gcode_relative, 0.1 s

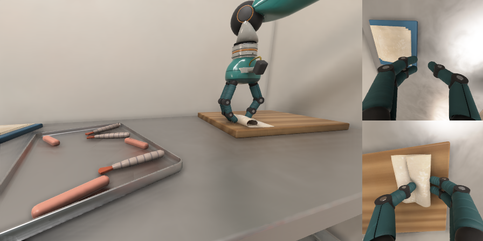R 499 -301 887, -1 -2 -100, 18 98 -2, 27, tips 0 -22 145, 12 22 146, -12 22 146. L 495 323 938, 24 0 -97, -97 1 -24, 21, tips 0 20 145, 12 -18 147, -12 -18 147. Base. Head -18 12. Camera 183 -29 956, 93 -30 -21, -31 -95 0

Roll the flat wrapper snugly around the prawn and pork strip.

T1 G91 G1 X0.0 Y0.0 Z0.0 A0.0 B0.0 C0.0 S26.7
